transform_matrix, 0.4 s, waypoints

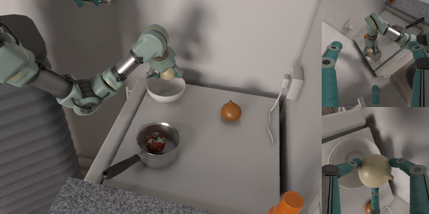R 582 -118 69, 43 37 -83, 90 -17 40, 66, tips 0 -41 146, 35 20 146, -37 21 146. L 398 4 352, 39 -66 -65, -86 -51 1, 142, tips 0 82 147, 71 -41 147, -71 -41 147. Camera 103 -917 739, 36 64 -68, 87 -49 -1
right matrix: -0.008 0.903 0.429 0.582 0.916 -0.166 0.366 -0.118 0.402 0.396 -0.826 0.069; gripper: 0.066; thumb: 0.000 -0.041 0.146; index: 0.035 0.020 0.146; middle: -0.037 0.021 0.146
left matrix: 0.334 -0.860 0.386 0.398 -0.554 -0.511 -0.657 0.004 0.762 0.006 -0.647 0.352; gripper: 0.142; thumb: 0.000 0.082 0.147; index: 0.071 -0.041 0.147; middle: -0.071 -0.041 0.147

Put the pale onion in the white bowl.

right matrix: 0.025 0.942 0.333 0.581 0.952 -0.125 0.281 -0.117 0.306 0.310 -0.900 0.013; gripper: 0.052; thumb: 0.000 -0.030 0.144; index: 0.023 0.011 0.143; middle: -0.024 0.011 0.143
left matrix: 0.334 -0.860 0.387 0.398 -0.555 -0.511 -0.657 0.004 0.762 0.005 -0.647 0.352
